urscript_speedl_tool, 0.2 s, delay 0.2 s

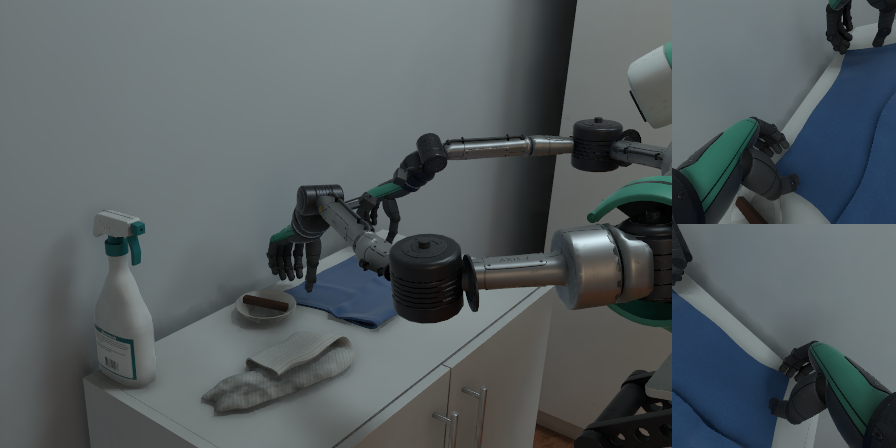R 101 654 1538, 0 100 -2, -86 1 50, 41, tips 15 19 124, 21 75 125, 4 75 126, -13 74 121, -28 76 109. L -48 656 1334, 1 100 0, 45 0 -89, 40, tips 15 -19 124, 21 -74 125, 4 -75 126, -13 -75 122, -28 -77 109. Camera 693, 1 38 93, 100 -2 0

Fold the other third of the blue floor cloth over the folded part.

speedl(in_tool([0.000, 0.003, -0.001, 0.00, 0.00, 0.00]), a=5) # right
rq_move(148) # right
set_thumb([0.000, 0.000, 0.000]) # right
set_index([0.000, 0.000, 0.000]) # right
set_middle([0.000, 0.000, 0.000]) # right
set_ring([0.000, 0.000, 0.000]) # right
set_little([0.000, 0.000, 0.000]) # right
speedl(in_tool([0.000, 0.003, 0.000, -0.02, 0.02, 0.02]), a=5) # left
rq_move(148) # left
set_thumb([0.000, 0.000, 0.000]) # left
set_index([0.000, 0.000, 0.000]) # left
set_middle([0.000, 0.000, 0.000]) # left
set_ring([0.000, 0.000, 0.000]) # left
set_little([0.000, 0.000, 0.000]) # left
